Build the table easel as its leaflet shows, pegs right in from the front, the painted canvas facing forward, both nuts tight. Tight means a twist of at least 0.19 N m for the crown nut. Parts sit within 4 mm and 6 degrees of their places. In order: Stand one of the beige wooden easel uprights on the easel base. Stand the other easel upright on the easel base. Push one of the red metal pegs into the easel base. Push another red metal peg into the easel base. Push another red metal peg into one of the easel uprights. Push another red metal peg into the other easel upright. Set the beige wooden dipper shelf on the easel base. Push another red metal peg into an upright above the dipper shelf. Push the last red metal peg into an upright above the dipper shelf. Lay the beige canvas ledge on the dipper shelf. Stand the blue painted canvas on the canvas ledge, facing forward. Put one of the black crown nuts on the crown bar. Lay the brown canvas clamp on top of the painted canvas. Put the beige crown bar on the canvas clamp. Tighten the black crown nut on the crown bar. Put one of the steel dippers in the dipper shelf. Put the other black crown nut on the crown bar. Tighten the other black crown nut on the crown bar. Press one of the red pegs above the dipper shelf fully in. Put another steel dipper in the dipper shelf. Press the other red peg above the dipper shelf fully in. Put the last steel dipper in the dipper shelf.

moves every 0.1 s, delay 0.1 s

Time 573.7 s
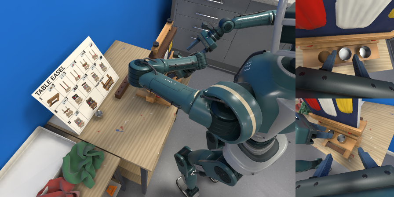C555 R562680452430568478470499595070e674628460 L536692425456582537566502575045e495629369

L495499469492507493503
L492500466491508492500e478491465
L491501464490509492503e480490462
L491502464490509491500
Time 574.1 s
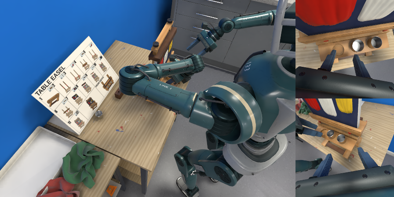C555 R562680452430568478470499595070e674628460 L534691413467589532573502568048e489627359

L491503464491508491500
L491504464490508492500
L489503467491508493500
L484504471494506494500
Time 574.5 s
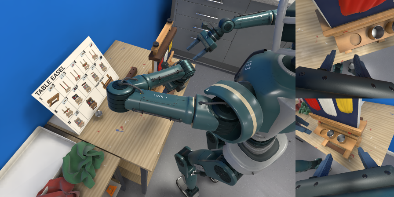C555 R562680452430568478470499595070e674627460 L529692396484597521582501557049e481624336

L476507476497504497503
L467511482501502500500
L460513487504500502500
L456514490505499503500
